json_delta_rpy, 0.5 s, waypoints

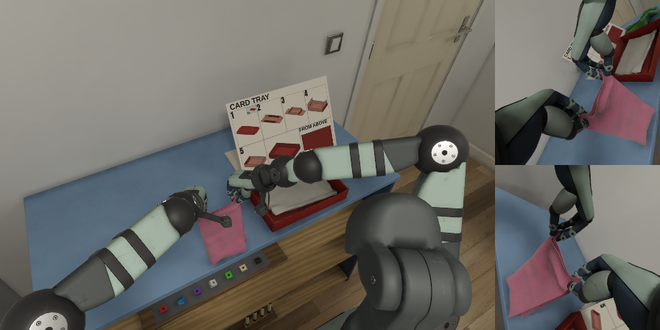R 500 -40 240, 11 6 -99, 86 49 13, 0, tips 14 38 102, 16 49 105, 3 47 105, -11 43 102. L 500 62 248, 11 -6 -99, -89 44 -12, 0, tips 13 -34 103, 20 -44 105, 3 -44 105, -11 -39 102. Base. Camera 8 190 911, 63 -33 -71, -46 -89 0

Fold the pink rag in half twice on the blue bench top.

{"right": {"position": {"x": -2.0, "y": 1.0, "z": 2.1}, "rotation": {"roll": 0.0, "pitch": -0.1, "yaw": 0.0}, "thumb": {"thumb_x": 0.7, "thumb_y": 11.1, "thumb_z": -5.1}, "index": {"index_x": 0.0, "index_y": -12.1, "index_z": -4.9}, "middle": {"middle_x": 0.2, "middle_y": -2.6, "middle_z": -1.4}, "ring": {"ring_x": 0.0, "ring_y": 0.9, "ring_z": 0.0}}, "left": {"position": {"x": -2.1, "y": 0.7, "z": 0.6}, "rotation": {"roll": 0.0, "pitch": 0.0, "yaw": -0.1}, "thumb": {"thumb_x": 1.7, "thumb_y": -15.8, "thumb_z": -6.9}, "index": {"index_x": -3.3, "index_y": 10.1, "index_z": -4.8}, "middle": {"middle_x": 0.5, "middle_y": 4.3, "middle_z": -2.3}, "ring": {"ring_x": 0.0, "ring_y": -0.4, "ring_z": 0.0}}, "base": {"forward": 0.8, "left": -0.2, "turn_left": 0.0}}
